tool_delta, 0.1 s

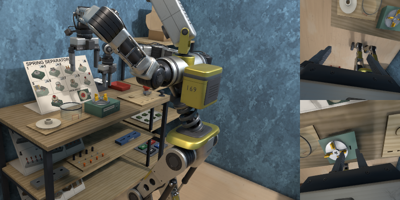R -219 421 1431, -1 100 1, 54 0 84, 34. L -257 241 1062, 0 100 0, 62 0 79, 110. Base. Camera 573, 3 33 94, 100 -8 0

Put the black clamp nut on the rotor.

R484547503500499501500 L500500500500500500500 B500500500
